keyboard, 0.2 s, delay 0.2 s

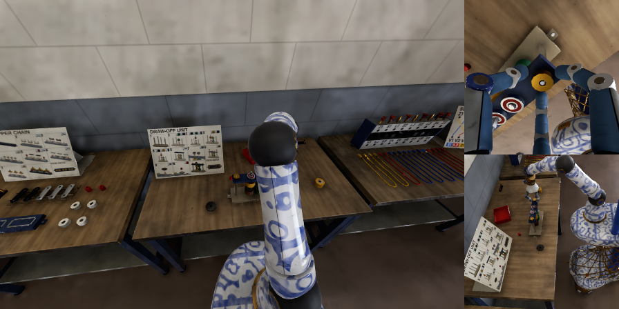R 215 584 500, -1 100 0, 35 0 -94, 40, tips 0 -28 147, 24 14 146, -25 14 147. Base. Camera 1622, 0 68 73, 100 0 0

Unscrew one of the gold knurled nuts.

> e1 x1
